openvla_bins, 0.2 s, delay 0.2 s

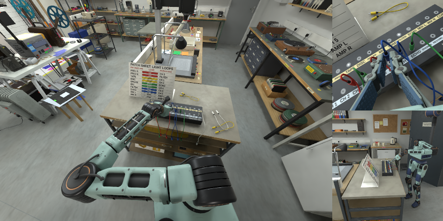R 31 -20 819, 40 -7 91, 85 41 -34, 10. Base. Camera 1587, 0 -65 -76

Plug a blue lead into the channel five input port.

129 131 132 128 127 127 0 128 128 128
